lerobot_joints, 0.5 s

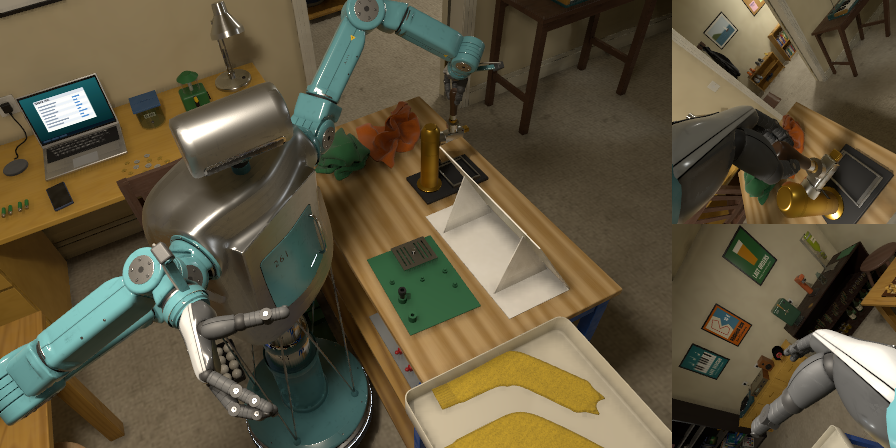R joints 32 103 23 137 -114 76 -12, 409 -358 641, 93 37 0, 35 -89 -29, 96, tips 15 -12 123, 21 106 124, 4 106 125. L joints 3 132 -35 96 -78 77 -55, 245 671 321, 0 0 -100, 68 -74 0, 18, tips 16 -31 124, 24 -64 124, 6 -64 125. Torso joints 372. Base. Camera 695 -556 1223, -42 54 -73, 85 51 -11
{"right_j1.pos": 32.0, "right_j2.pos": 103.3, "right_j3.pos": 23.2, "right_j4.pos": 137.3, "right_j5.pos": -114.4, "right_j6.pos": 76.3, "right_j7.pos": -11.6, "right_grip.pos": 100, "right_thumb_x.pos": 15.0, "right_thumb_y.pos": -11.9, "right_thumb_z.pos": 123.1, "right_index_x.pos": 21.2, "right_index_y.pos": 105.6, "right_index_z.pos": 124.3, "right_middle_x.pos": 4.0, "right_middle_y.pos": 106.2, "right_middle_z.pos": 125.3, "left_j1.pos": 2.7, "left_j2.pos": 132.4, "left_j3.pos": -35.1, "left_j4.pos": 95.5, "left_j5.pos": -78.0, "left_j6.pos": 76.9, "left_j7.pos": -55.3, "left_grip.pos": 19, "left_thumb_x.pos": 15.9, "left_thumb_y.pos": -31.0, "left_thumb_z.pos": 123.8, "left_index_x.pos": 23.9, "left_index_y.pos": -64.1, "left_index_z.pos": 124.5, "left_middle_x.pos": 6.5, "left_middle_y.pos": -64.4, "left_middle_z.pos": 125.0, "t1.pos": 371.7, "forward.pos": 0.0, "left.pos": 0.0, "turn_left.pos": 0.0}

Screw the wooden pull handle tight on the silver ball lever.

{"right_j1.pos": 32.0, "right_j2.pos": 103.2, "right_j3.pos": 23.2, "right_j4.pos": 137.4, "right_j5.pos": -114.5, "right_j6.pos": 76.3, "right_j7.pos": -11.5, "right_grip.pos": 100, "right_thumb_x.pos": 15.0, "right_thumb_y.pos": -11.9, "right_thumb_z.pos": 123.1, "right_index_x.pos": 21.2, "right_index_y.pos": 105.6, "right_index_z.pos": 124.3, "right_middle_x.pos": 4.0, "right_middle_y.pos": 106.2, "right_middle_z.pos": 125.3, "left_j1.pos": 29.6, "left_j2.pos": 137.3, "left_j3.pos": -57.0, "left_j4.pos": 111.8, "left_j5.pos": -96.5, "left_j6.pos": 42.5, "left_j7.pos": -101.2, "left_grip.pos": 4, "left_thumb_x.pos": 17.1, "left_thumb_y.pos": -49.2, "left_thumb_z.pos": 117.6, "left_index_x.pos": 22.5, "left_index_y.pos": -55.7, "left_index_z.pos": 121.8, "left_middle_x.pos": 6.2, "left_middle_y.pos": -54.7, "left_middle_z.pos": 121.5, "t1.pos": 372.3, "forward.pos": -0.1, "left.pos": -0.1, "turn_left.pos": 0.0}
